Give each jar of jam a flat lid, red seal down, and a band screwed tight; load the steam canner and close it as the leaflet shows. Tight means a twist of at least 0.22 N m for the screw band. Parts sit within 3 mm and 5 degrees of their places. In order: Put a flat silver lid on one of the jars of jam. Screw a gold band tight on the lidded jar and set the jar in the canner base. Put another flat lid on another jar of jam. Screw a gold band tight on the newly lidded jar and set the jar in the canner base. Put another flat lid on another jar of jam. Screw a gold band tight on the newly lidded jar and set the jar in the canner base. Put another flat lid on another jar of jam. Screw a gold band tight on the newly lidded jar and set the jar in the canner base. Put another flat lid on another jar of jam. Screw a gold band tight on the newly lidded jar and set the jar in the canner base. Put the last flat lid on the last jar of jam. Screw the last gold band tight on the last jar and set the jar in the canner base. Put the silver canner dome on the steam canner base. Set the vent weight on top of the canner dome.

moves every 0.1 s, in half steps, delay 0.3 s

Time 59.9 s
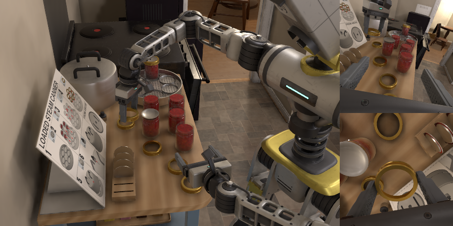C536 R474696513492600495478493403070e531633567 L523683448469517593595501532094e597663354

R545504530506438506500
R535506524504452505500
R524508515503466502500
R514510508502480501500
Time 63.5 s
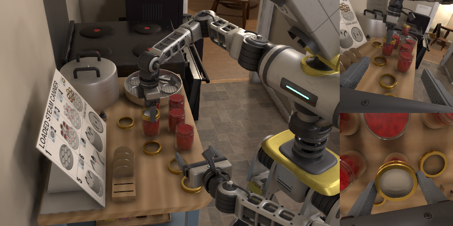C536 R489705523500600500512500401070e540636572 L524683448468517593595501532094e597663354

R501506498500594500500
R499506497500596500500
R499504497500596500500
R501504498497594501500
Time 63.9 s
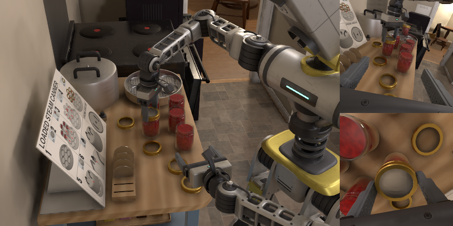C536 R489705523500600501446500416069e540635572 L523683448468517593595501532094e597663354

R500506500499594502500
R499504502500596500500
R500504500500596500500
R500506500500594500500
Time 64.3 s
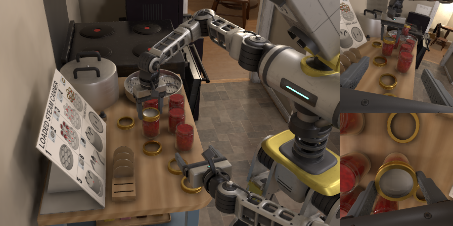C536 R489705523500600500404500470069e539635572 L523683448468517593595501532094e597663353

R500506500500594500500
R499506502500594500500
R499506502500594500500
R499504502500596500500
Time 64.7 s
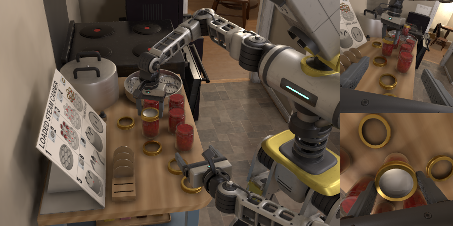C536 R489705523500600500408500539069e539634572 L524683448468517593595501532094e597663353

R499506502500596500500
R499506502500594500500
R500506500500594500500
R499504502500594500500
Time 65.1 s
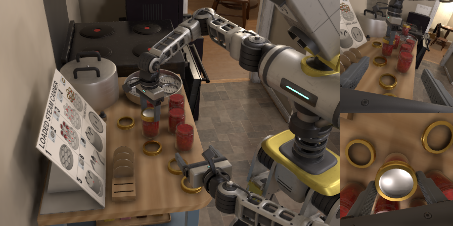C536 R489705523500600500454500589069e539633572 L523683448468517593595501532094e597663353

R499506502500594500500
R499506502500596500500
R502506501500596500500
R502504501500594500500
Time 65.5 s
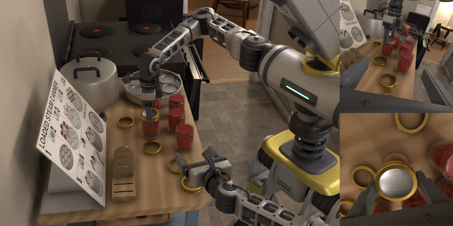C536 R489705523500600500521500598069e539633572 L523683448468517593595501532094e597663353

R501506503500594500500
R501506503500596500500
R501506503500596500500
R502506501500592500500
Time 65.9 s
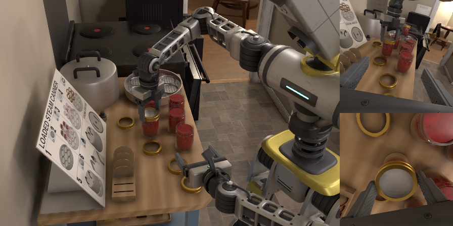C536 R489705523500600500579500562069e539632572 L523683448468517593595501532094e597663353

R502504501500586500500
R502506501500576500500
R502506501500556500500
R502506501500534500500
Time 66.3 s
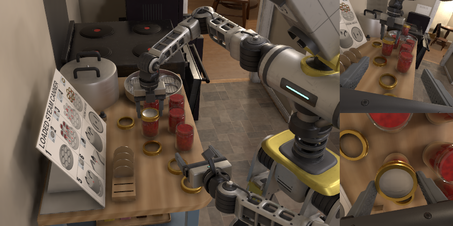C536 R489706523500600500600500499069e538632572 L523683448468517593595501532094e597663353

R502506501500516500500
hold
hold
R502488501
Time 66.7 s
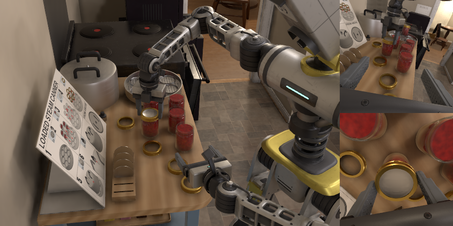C536 R489706523500600500596500471070e538632572 L523683448468517593595501532094e597663353

R502464501500494500500
R498428499500474500500
R499402497500450500500
R500388496500420500500
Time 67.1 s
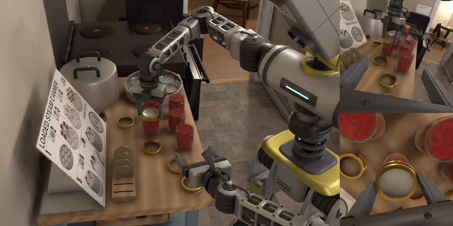C536 R489703523500600500596500472070e539632572 L523683448469517593595500532094e597663353

R506392490500396500500
R517418464500384500500
R531444434500384500500
R542460413500384500500
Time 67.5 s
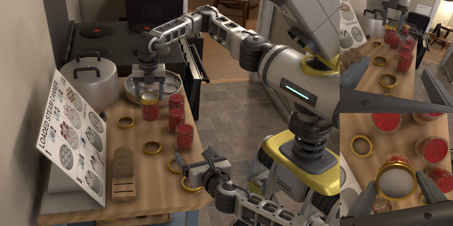C536 R489681522500600500597500525070e540631573 L523683448469517593595501532094e597663353

R549468405500384500500
R544476417500384500500
R534482434498384499500
R523486455498384499500
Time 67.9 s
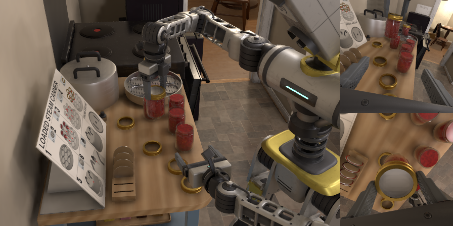C536 R497672505500600501544499590070e531631567 L523683448468517593595501532094e597663353

R514490469498384499500e479496480
R511492478500384500500e488494485
R507494485500384500500e492496490
R503496495500384500500e498500496
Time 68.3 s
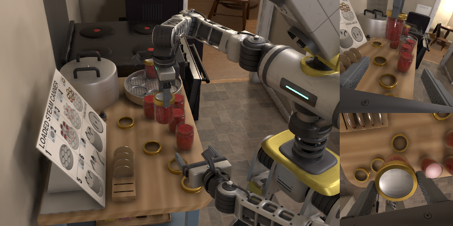C536 R503669495500600500460500592070e523631561 L523683448468517593595500532094e597663354

R501496498500384500500 L498500503
R500498500498384499500 L491498518
R500498500498384499500 L480498537
R499498502500384500500 L464498567
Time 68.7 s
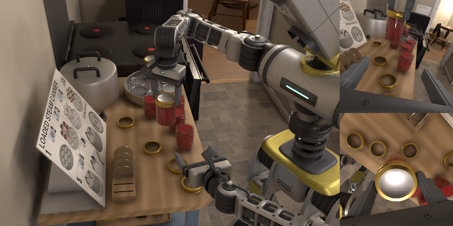C536 R503669493500600500405500530070e522631560 L523683448468517593595501532094e597663354

R500498500500382500500 L453498593500502500500
R500498500500382500500 L447498606
R500498500500384500500 L449500607498502499500
R500498500500384500500 L458500596
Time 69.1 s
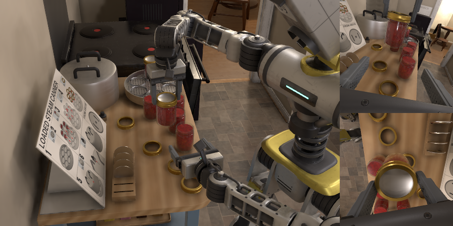C536 R503669493500600500415500447070e522631560 L516683462469517594595500531094e586664362

R500496500500382500500 L466500582
R500496500500382500500e504496500 L472502569500498500500
R502498501500386500500 L476502565
R502498501500398500500 L482500552
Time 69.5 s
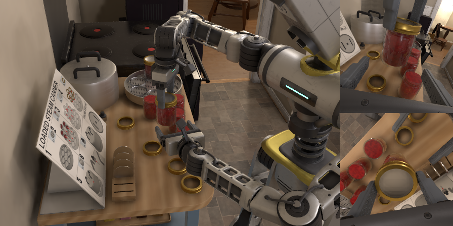C536 R503669493500600500485500401070e522632560 L507683482471518594595500530094e573663379

R500498500500414500500 L488500539
R501496498500438500500 L490498524
R501496498500462500500 L493498515
R501498498500482500500
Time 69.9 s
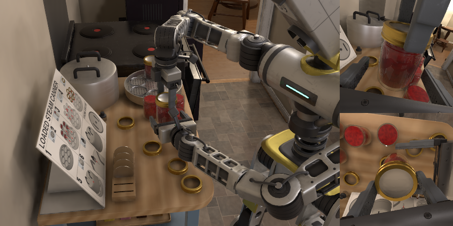C536 R504669493500600500557500418070e522631560 L503683494470518594595500530094e568663390

R500498500500494500500 L501500503
hold
R500496500500500500500
L500500500500500500468
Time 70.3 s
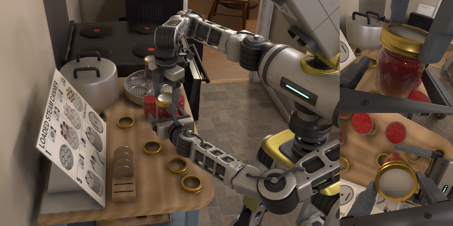C536 R504669493500600500571500429070e522631560 L502683496470518594595500531094e568663392

hold
hold
L501498498
hold
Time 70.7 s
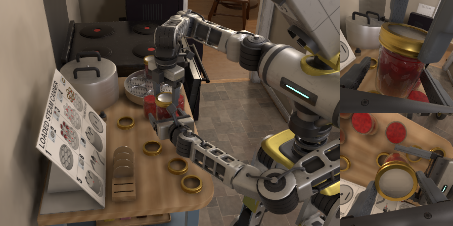C536 R503669493500600500571500429070e522631560 L502683496470518594595500530065e568663392

L500498500500500500496
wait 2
R502500501500504500500
R502500501500520500500
R502500501500544500500
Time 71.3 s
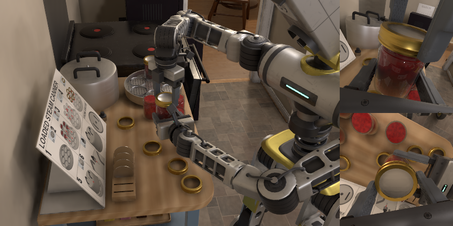C536 R503668493500600500571500429069e522631560 L502683496470518594595500530065e568663392

R500500500501572498500
R500500500501592498500
R500500500500600500500
R502500501502604501500
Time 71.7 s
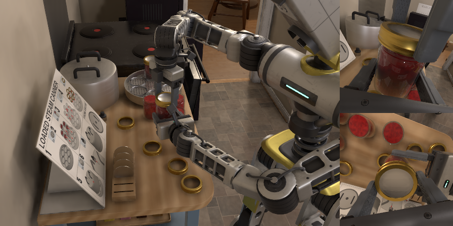C536 R504669493500600500553500415069e522631560 L502683496470518594595500530065e568663392

R502500501502604501500
R502500501501604498500
R502500501501604498500
R502500501501604498500
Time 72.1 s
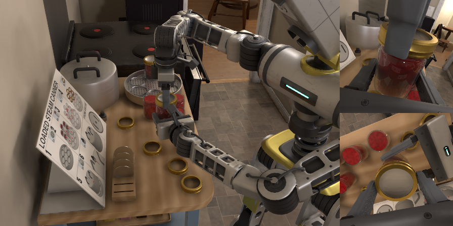C536 R503669493500600500482500402069e522631560 L502683496470518594595500530065e568663392

R503500499503604499500
R503502499501604498500
R502502501501604498500
R502500501501604498500
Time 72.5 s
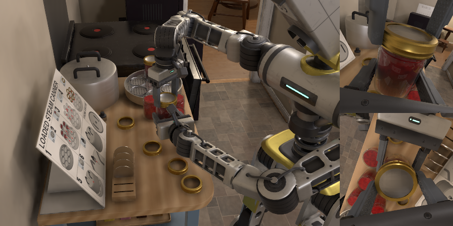C536 R503669493500600499419499442069e522632560 L502683496470518594595499530065e568663392

R502500501501604498500
R501500498499604497500
R501500498499604497500
R501500498500604500500 L498500499502498501508
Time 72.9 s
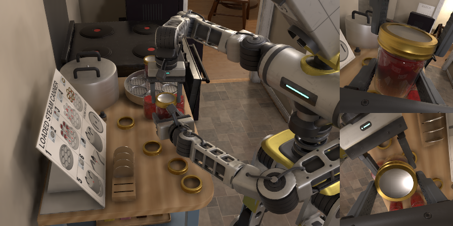C536 R503669493499600500401499514069e522632560 L502683496470518594595499530065e568663392

R500500500500596500500e503492502 L498500499502496501506e503506499
R500500500500582500500
R499498502500560500500
R500498500500538500500
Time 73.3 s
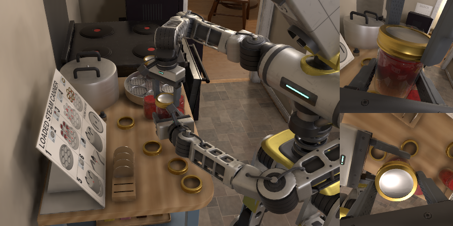C536 R504669492500600500435500576070e522631560 L502683496472517594596500529065e568664393

R500498500500520500500
R500498500
hold
L497500501499496497500
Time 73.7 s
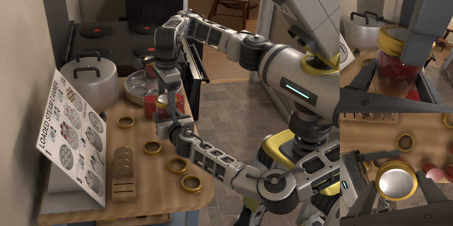C536 R504669493500600500467500594070e522631560 L502683496471517594596501529065e568664393

hold
L498500499
L498500499500496500529
hold
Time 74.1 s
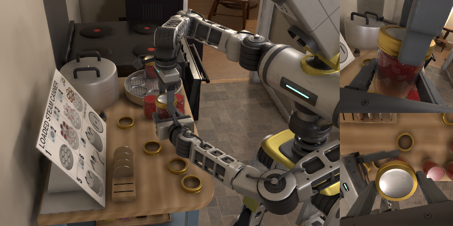C536 R503670493501600500468501595070e522631560 L502683496471517594596500529065e568664393

hold
hold
L504500498
L508500484
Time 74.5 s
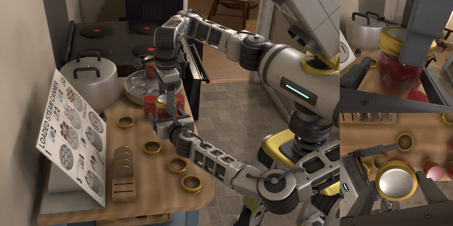C536 R504670493501600500469500595070e522631560 L502683496470517594595500530094e568664392

L513500463
L521500435
R499496502 L532498414
R496496518 L542498397
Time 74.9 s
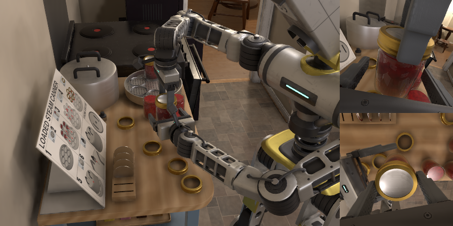C536 R504670493501600500469500595070e522631561 L503683494469518594595500531094e569664388

R488496542502498501500 L550498392
R479496576500492500500 L553500394
R472494603500486500500 L552502400501500498500
R469494619500478500500 L544504417e564496441
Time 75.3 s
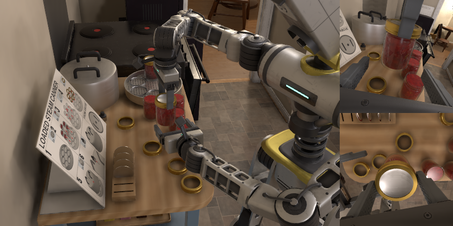C536 R503669495500600500469500595070e525631563 L510682474469518593595500531094e580664370

R468496626502472501500 L534502437500500500500
R466496629502468501500 L524502456
R464496628502466501500e556504523 L518500471
R465494626502466501500 L513500480
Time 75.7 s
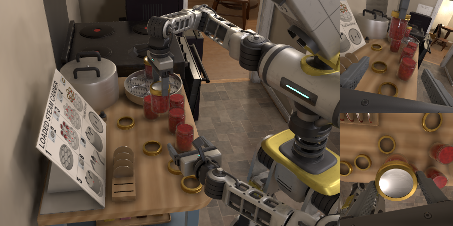C536 R497669518501600500457501590070e543629574 L520683455469518593595500532094e593663357

R463494625500464500500 L507500485
R465494626502464501500
R464494628502466501500 L501500498
R464494628502466501500e488502497
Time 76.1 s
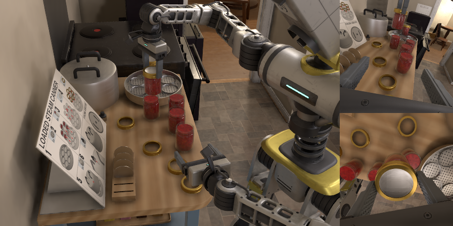C536 R490669545500600500436500577070e553629577 L523683449469518593595500532094e598663354

R462492627502466501500
R461492624502466501500
R461494621502470501500
R466500606502478501500
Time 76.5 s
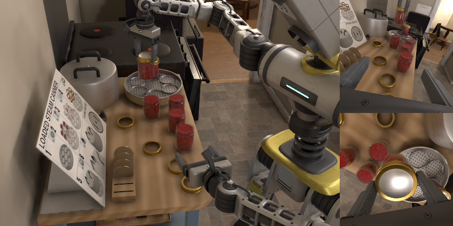C536 R482668573500600500419500559070e552629577 L523683448469518593595500532094e598663354

R473506587503486499500
R480508560503492499500
R484508537
R489506522
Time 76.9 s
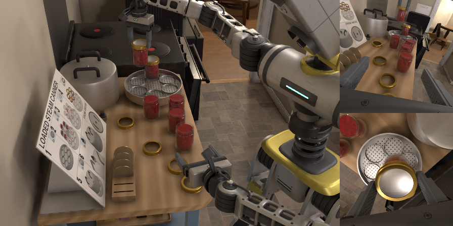C536 R476668597500600500410500543070e541628573 L523683448469518593595500532094e598663354

R493504512
hold
hold
hold
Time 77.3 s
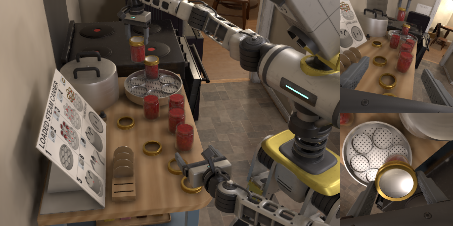C536 R473670606500600501409500541070e534629569 L523683448469518593595500532094e598663354

R501498498
hold
hold
hold
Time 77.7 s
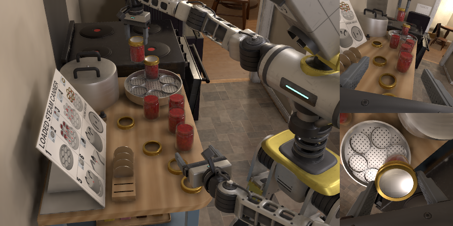C536 R473670606500600502409499541070e534629569 L523683448469518593595500532094e598663354

hold
hold
R501496498
hold
R501496498
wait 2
R498512496
R494530494
R496548495
R499558497
